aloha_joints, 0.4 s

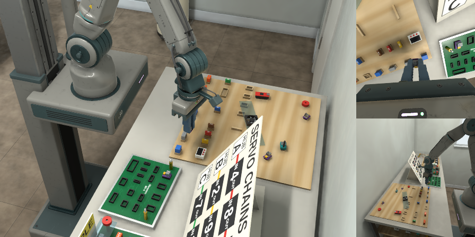R joints 4 18 -19 127 10 37 -13, 421 -135 954, 0 1 -100, -31 -95 -1, 11. Torso joints 535. Base. Camera 653 -1046 1835, -21 71 -67, 96 28 0
[0.065, 0.315, -0.338, 2.208, 0.181, 0.646, -0.218, 0.10, 0.535, 0.000, 0.000, 0.000]

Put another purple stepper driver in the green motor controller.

[0.374, 0.407, -0.316, 2.077, 0.195, 0.687, -0.679, 0.00, 0.535, 0.000, 0.000, 0.000]
